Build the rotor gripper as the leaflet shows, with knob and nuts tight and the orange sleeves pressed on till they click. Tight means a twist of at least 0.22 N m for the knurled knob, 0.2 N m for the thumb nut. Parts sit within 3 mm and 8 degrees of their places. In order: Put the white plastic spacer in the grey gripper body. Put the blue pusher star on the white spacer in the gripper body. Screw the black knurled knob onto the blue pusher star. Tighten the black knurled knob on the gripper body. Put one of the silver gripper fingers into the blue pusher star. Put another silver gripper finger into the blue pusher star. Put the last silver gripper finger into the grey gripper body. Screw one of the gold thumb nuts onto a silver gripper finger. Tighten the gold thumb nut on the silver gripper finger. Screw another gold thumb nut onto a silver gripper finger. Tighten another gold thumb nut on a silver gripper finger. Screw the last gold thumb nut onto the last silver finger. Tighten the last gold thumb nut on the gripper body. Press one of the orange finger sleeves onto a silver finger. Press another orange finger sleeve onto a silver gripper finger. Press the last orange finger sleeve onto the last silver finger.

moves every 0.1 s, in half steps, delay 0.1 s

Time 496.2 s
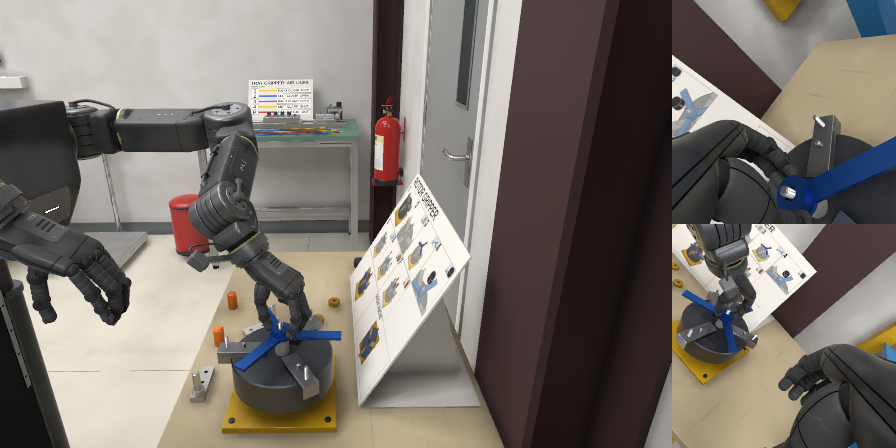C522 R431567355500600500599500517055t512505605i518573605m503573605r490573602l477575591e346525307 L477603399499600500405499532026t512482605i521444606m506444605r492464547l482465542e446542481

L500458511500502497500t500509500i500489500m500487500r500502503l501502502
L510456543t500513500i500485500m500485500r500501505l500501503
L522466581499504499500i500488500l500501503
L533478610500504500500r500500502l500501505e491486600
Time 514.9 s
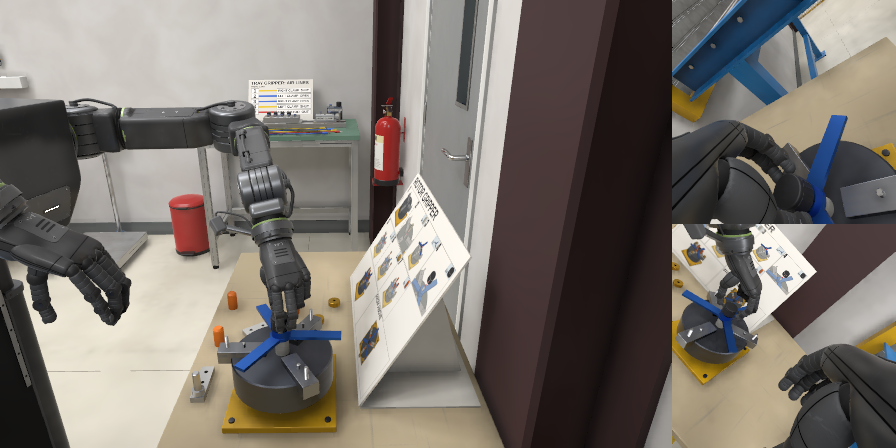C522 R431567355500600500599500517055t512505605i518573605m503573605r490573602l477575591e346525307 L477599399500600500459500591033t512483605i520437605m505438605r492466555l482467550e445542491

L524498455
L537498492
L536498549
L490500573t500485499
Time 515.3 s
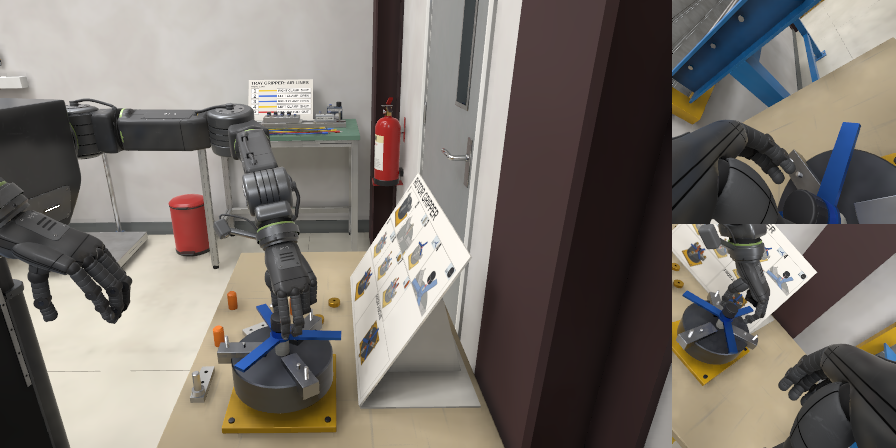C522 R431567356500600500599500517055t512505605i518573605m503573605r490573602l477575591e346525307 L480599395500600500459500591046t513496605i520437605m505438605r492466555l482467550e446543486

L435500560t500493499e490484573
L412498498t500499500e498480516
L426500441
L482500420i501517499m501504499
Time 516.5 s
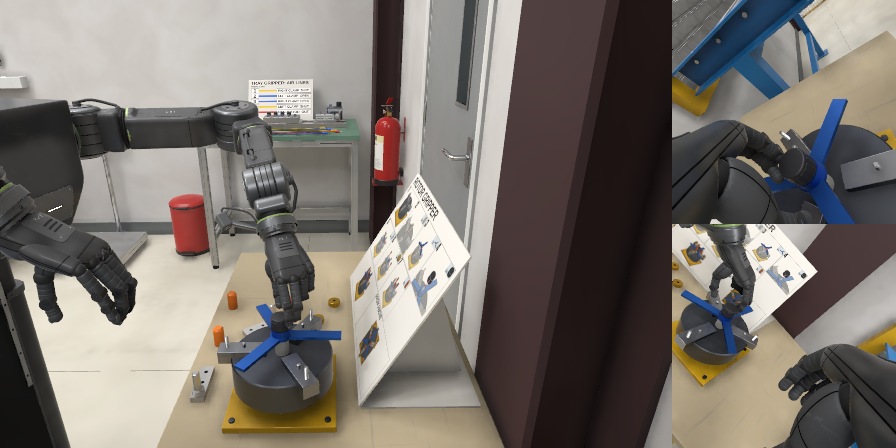C522 R432567356500600500599500517055t512505605i518573605m503573605r490573602l477575591e346525307 L477599404501600500458501591042t513483604i517423606m504435605r492466555l482467550e445542496

L544498441m502508499e506514422
L579500507i500501500
L568502568m500501500
L511502589t492495500
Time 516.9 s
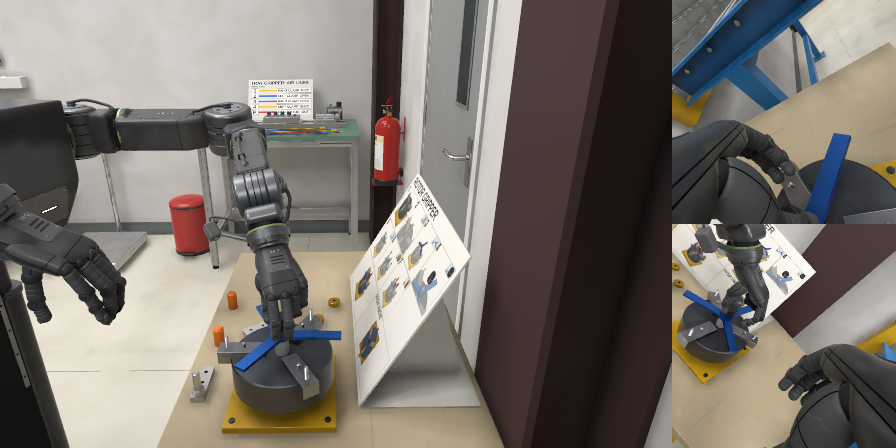C522 R430567355500600500599500517055t512505605i518573605m503573605r490573602l477575591e346525307 L478599393500600501459499591038t522489605i520439605m505438605r492466555l482467550e446543485

L448502564t488490500i500499500m500499500
L415500495t497497500
L422498436e505492456
L479498418t500501500i502517500m501502500e509502420
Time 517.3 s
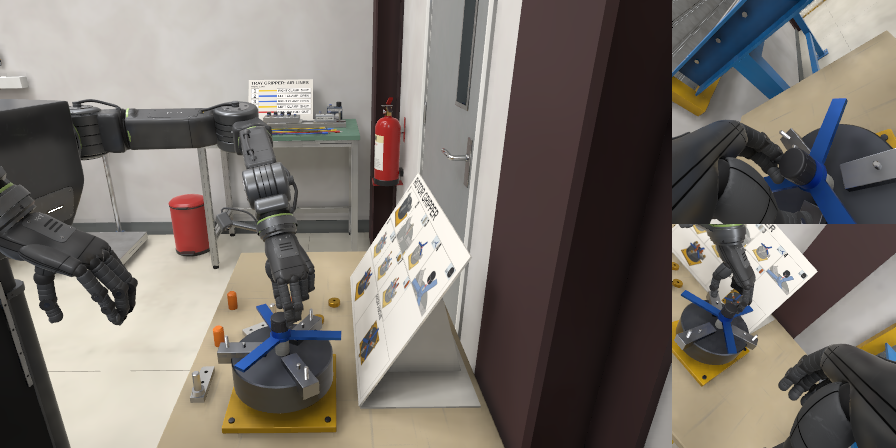C522 R432567356499600500599501517055t512505605i518573605m503573605r490573602l477575591e346525307 L477599404501600499458501591041t513483605i517423605m504435605r492466555l482467550e445543496

L544496441i501508499m502509499e506510422
L579500507i501501500m501502500
L568502568
L512502588t492495500
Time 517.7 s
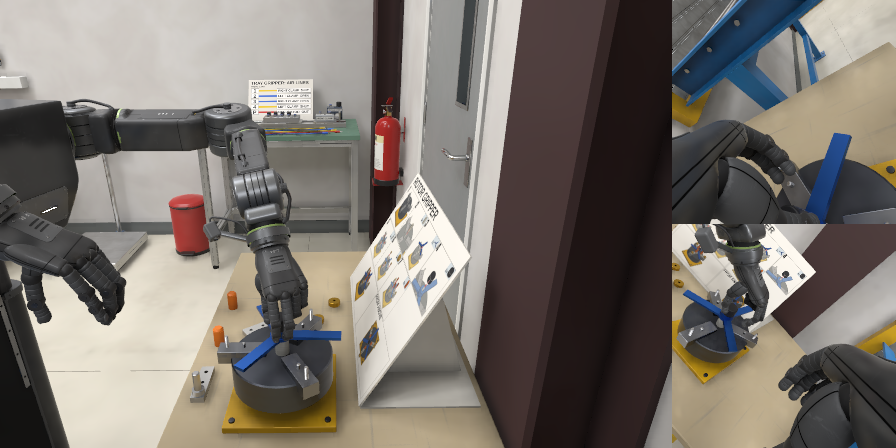C522 R429567355500600500599500517055t512505605i518573605m503573605r490573602l477575591e346525307 L478599393500600501459499591038t522489605i520439605m505438605r492466555l482467550e446543485

L449502565t488492500
L415500495t496497500e498484516
L423498438
L476496417i504516500
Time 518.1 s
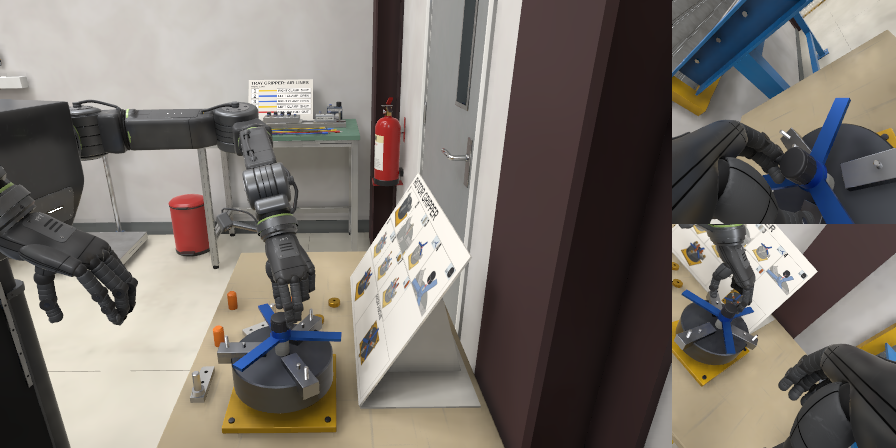C522 R432567356499600500599501517055t512505605i518573605m503573605r490573602l477575591e347525307 L477600404501600500458501591041t514484605i516424605m505438605r492466555l482467550e445543496

L527496430i501514499
L571496501i500503500
L567502564i500498500
L511504587t492492499e494494575
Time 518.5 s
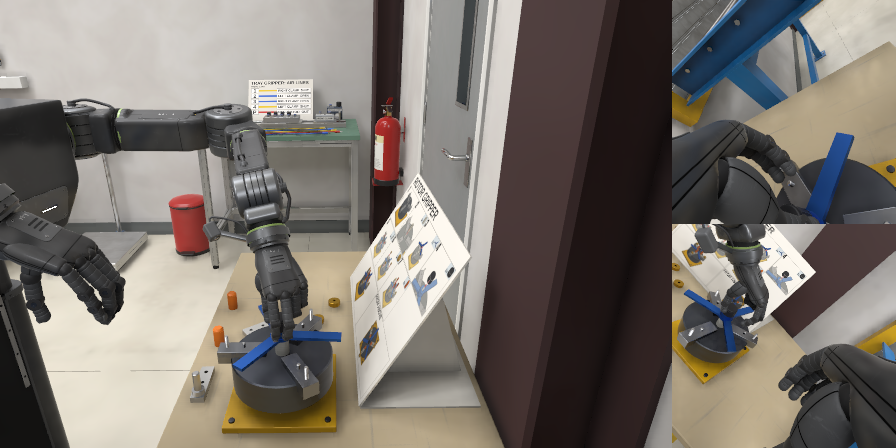C522 R429567355501600500599499517055t512505605i518573605m503573605r490573602l477575591e346525307 L477599394500600501459499591040t520491605i520440605m506437605r492466555l482467550e446544485

L456502570t487493499
L432498504t496497499
L447496454t499500500
L477496450i504515500
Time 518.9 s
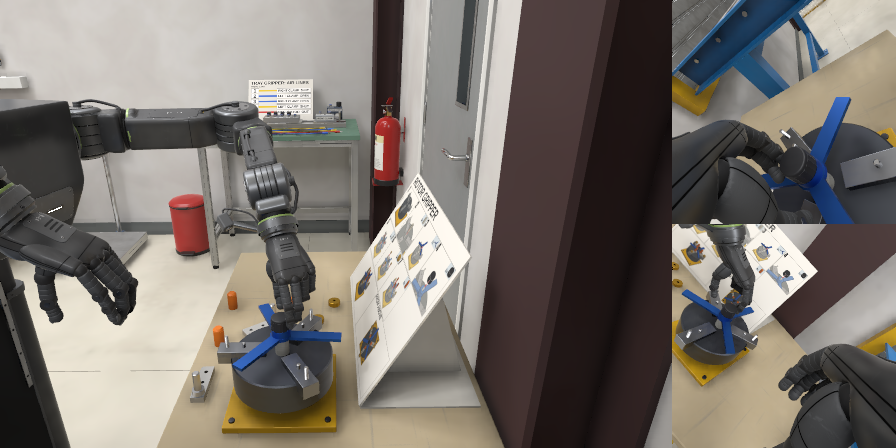C522 R432567356499600500599501517055t512505605i518573605m503573605r490573602l477575591e347525307 L478600405501600499458501591039t514483604i516425605m505437605r492466555l482467550e445542496

L495494469500500503500i502515499m502496501
L502496487501470501500i500511498m503496500
L508498500500434500500i500501500m502499500
L510502504500410500500i500497501m501500500
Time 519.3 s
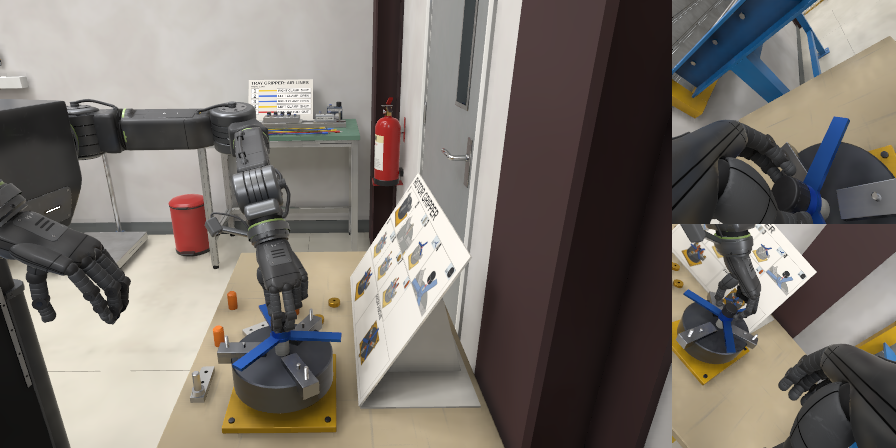C522 R430567355500600500599500517055t512505605i518573605m503573605r490573602l477575591e346525307 L476599399500600501453499588032t513484604i520441604m505437605r492466555l482467550e445543491

L507502504499406499500i500496501m500501500e502488459
L503498503499432499500
hold
Li500499500
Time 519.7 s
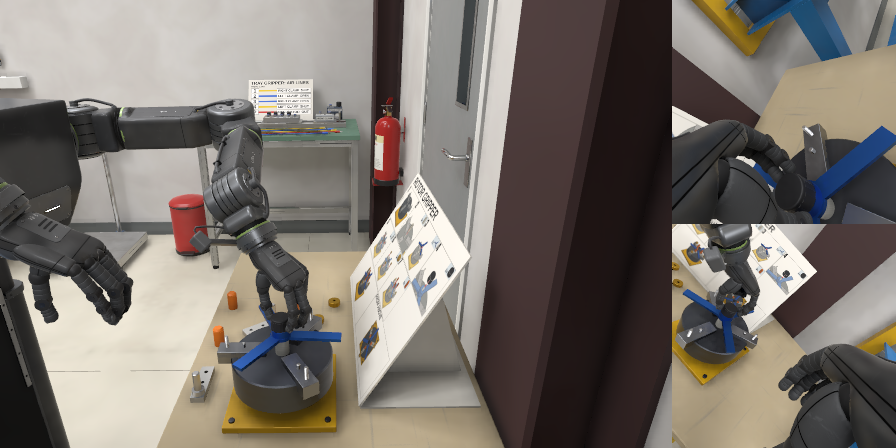C522 R431567355500600500599500517055t512505605i518573605m503573605r490573602l477575591e346525307 L478600399499600500416499554034t513484605i520438605m505437605r492466555l482467550e446540486

hold
hold
hold
hold
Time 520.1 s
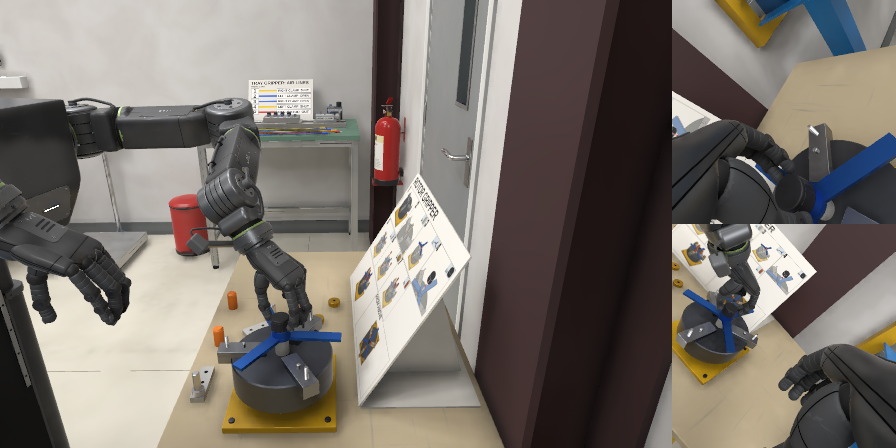C522 R431567355500600500599500517055t512505605i518573605m503573605r490573602l477575591e346525307 L477599399500600500413500550034t513484605i520437605m505437605r492466555l482467550e446540485

Lt500495500i500505500m500505500
hold
Lt500495500i500505500m500505500
Lt500501500i500505500m500505500
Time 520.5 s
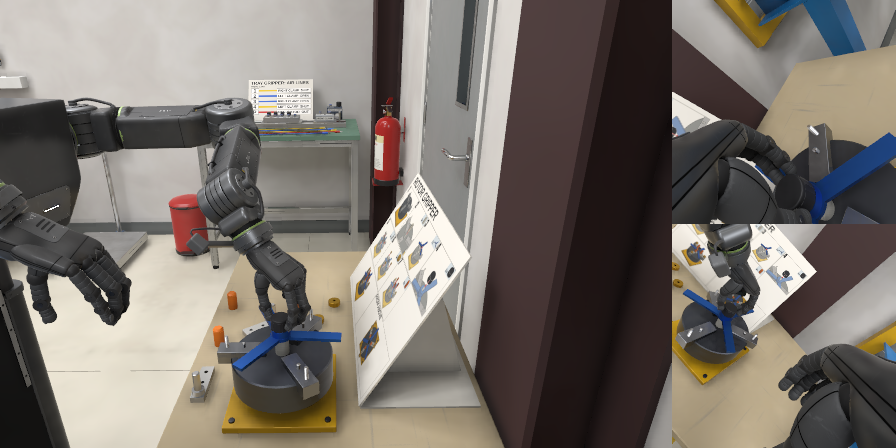C522 R431567355500600500599500517055t512505605i518573605m503573605r490573602l477575591e346525307 L477599399500600500413500550027t513481605i520441605m505441605r492466555l482467550e446540485

Li500501500m500505500
Lt501489498i499505499m500504499
Lt503470490i498513496m499511495r500500498l500500498
Lt505458479i497520492m499517490
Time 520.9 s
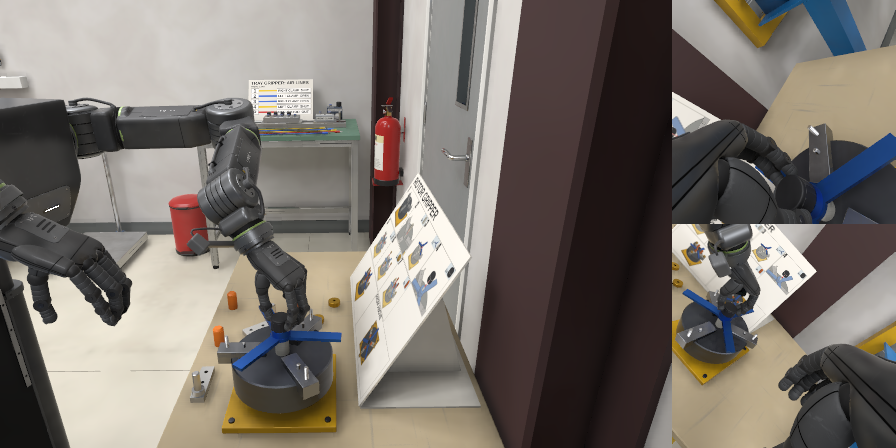C522 R431567355500600500599500517055t512505605i518573605m503573605r490573602l477575591e346525307 L477599399500600500413500550025t513481605i520443605m505444606r492466555l482467550e446540485

L499498501499506499500m499518490r500500497
L499498501500518500500t505460479i497522491m500519490l501500498
L499498501500530500500t505458477i498523491m500521490r500500498
L500498500500536500500t505456475i498524490m499522489r500500498l501500498
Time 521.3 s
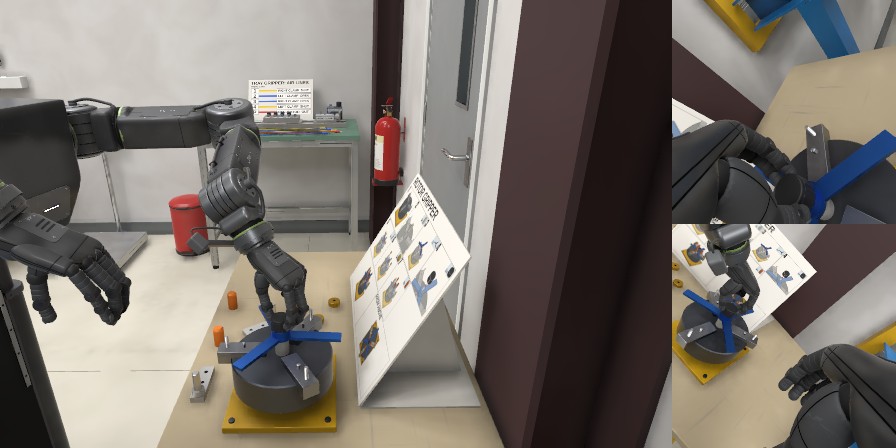C522 R431567355500600500599500517055t512505605i518573605m503573605r490573602l477575591e346525307 L477599399500600500415500553022t514478604i519443605m505444605r492466552l482467548e446540486

L497498500499538499500t503456474r499500498l500500498
L499498499499538499500r499500498
L499498499500538500500
L499498499500538500500r500499498l500500498
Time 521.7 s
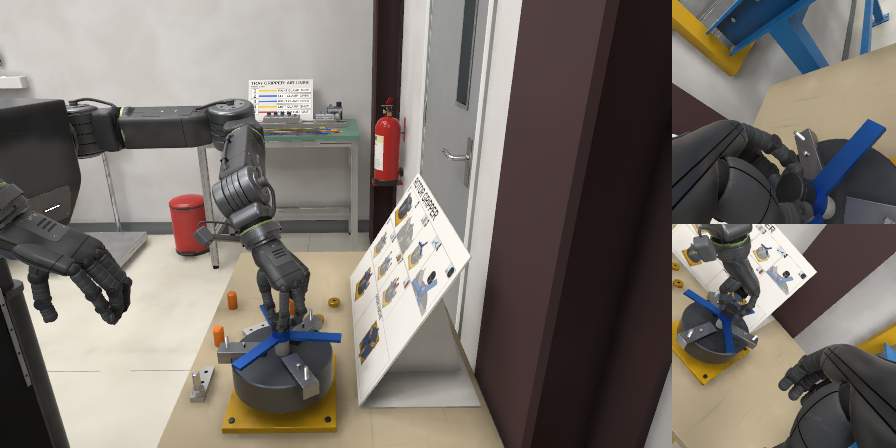C522 R431567355500600500599500517055t512505605i518573605m503573605r490573602l477575591e346525307 L477600399500600500431500573020t517478604i526446605m504446605r491466550l482467545e446541489

L497498497499532501500
L496498499497526500500
L494498497497520500500
Re501498501 L494498497500516500500t497457475i491522490r500499499l500499500e500498497
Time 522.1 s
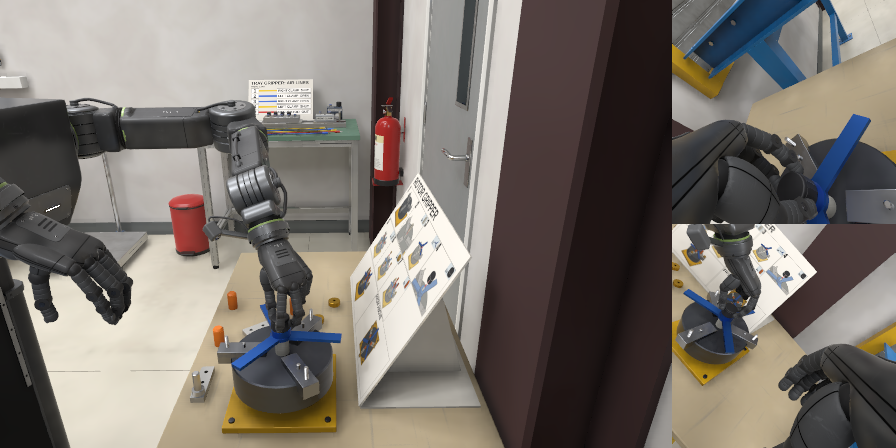C522 R431567355500600500599500517055t512505605i518573605m503573605r490573602l477575591e346525307 L478600399500600500445500584019t520478604i526446605m504447605r492465548l482467544e445542490

L497498500500500500500
hold
Lt495457475i499526489r500499499l500499499
hold
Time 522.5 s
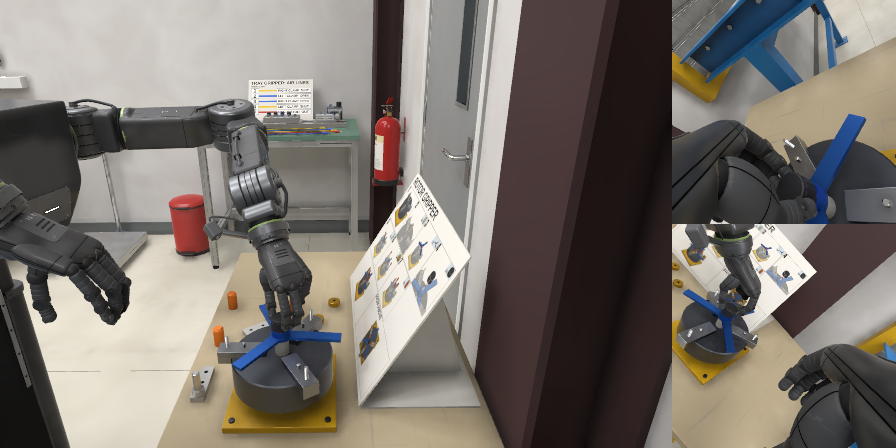C522 R431567355500600500599500517055t512505605i518573605m503573605r490573602l477575591e346525307 L478600399500600500447500585020t520478604i516443605m503447605r492464547l482466543e445541490

hold
Lt495458476
L499496501t496478493i501512497m501509496
Lt500501500i499500500m500499500
L499494501i499499500
Lt500501500i499499500m500498500
Lt499501500i500498500m500498500
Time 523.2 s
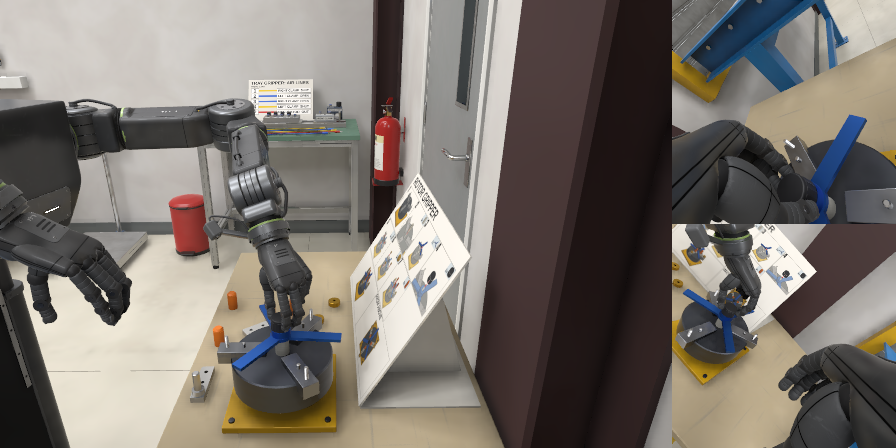C522 R431567355500600500599500517055t512505605i518573605m503573605r490573602l477575591e346525307 L478599399500600500446500584024t521480605i516441606m502446605r492464547l482465542e445541490

Lt499502500i500497500m500497500
Lt496509499i501491500m501491500r500500501l500500502
L499494501t494513500i502486500m501486500r500502505l500501503
L499480501t495512500i503487500m502486500r500501504l501502505
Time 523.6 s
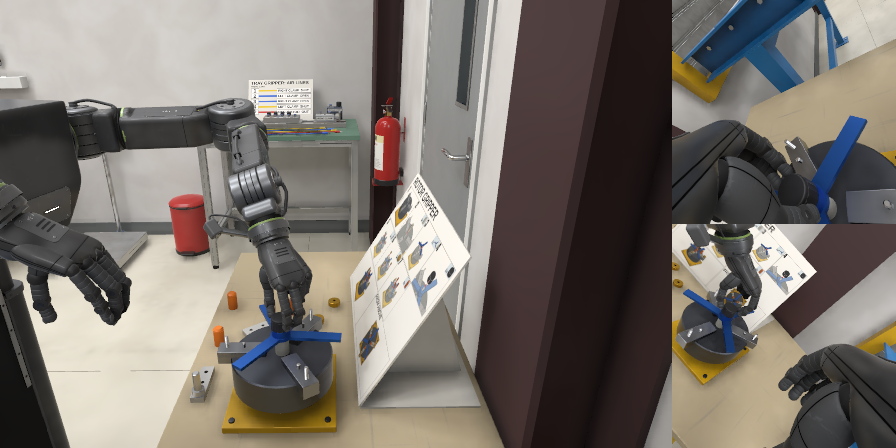C522 R431567355500600500599500517055t512505605i518573605m503573605r490573602l477575591e346525307 L478599399500600500446500584029t520482605i516439606m502443605r492464547l482465543e445541490

L496464507500498500500t496506500i503494500r500502506l500501503
L490454529500494500500i502500500r500501504l500500501
L482454559500490500500r500501503l500500501
L474462589500486500500t499500500m501499500r500500502
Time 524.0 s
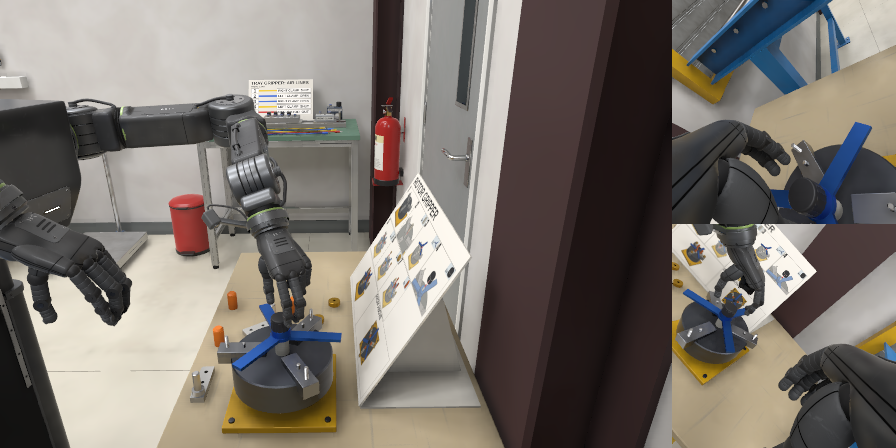C522 R431567355500600500599500517055t512505605i518573605m503573605r490573602l477575591e346525307 L477594400500600500445500584055t514494604i519426606m505428605r492466554l481467547e445539492

L470470607500484500500
L465478614500484500500l500500501
L465482617501484501500l500500501
L464486618501486501500l501500502
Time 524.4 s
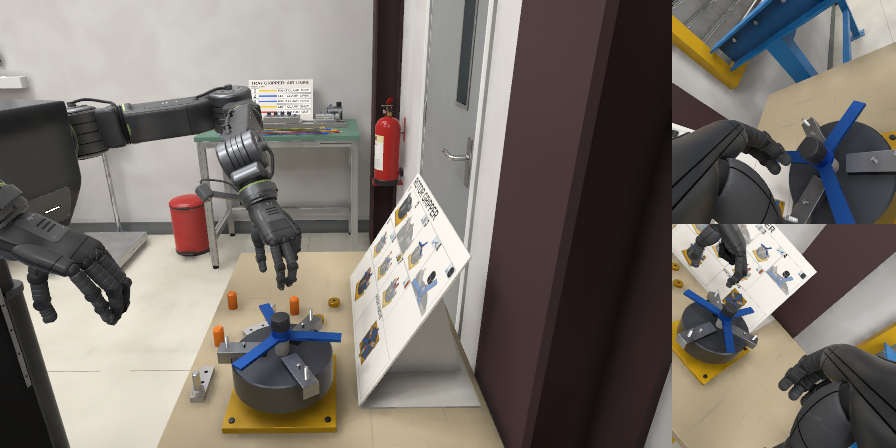C522 R431567355500600500599500517055t512505605i518573605m503573605r490573602l477575591e346525307 L473588417501600499438501578055t513495604i520427606m505427605r492466555l482467548e441536509

L464486618501486501500
L464486618501486501500e434494602
L462484617501484501500e427498598
L465486614501484501500e422504592
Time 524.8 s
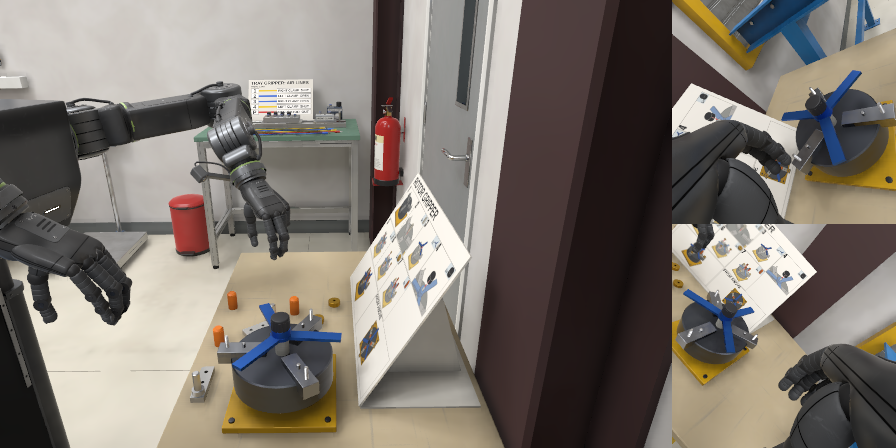C522 R431567355500600500599500517055t512505605i518573605m503573605r490573602l477575591e346525307 L467586435501600499432501573055t513495604i520427606m506427605r492466556l482467550e431536528

L467486607501486501500
L473490590501488501500
L477492569501492501500
L486496541
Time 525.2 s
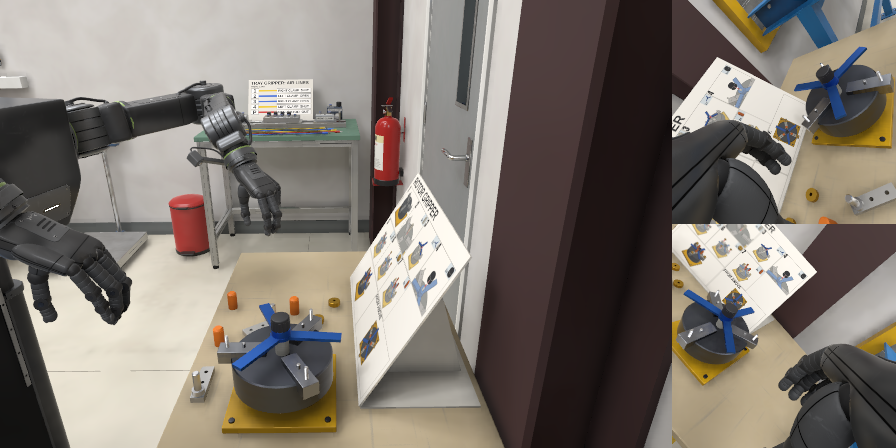C522 R431567355500600500599500517055t512505605i518573605m503573605r490573602l477575591e346524307 L461583454501600499425502567055t513495604i520427606m506427605r492466556l482467550e417537543

hold
L497498506
L499498501501500501500
hold
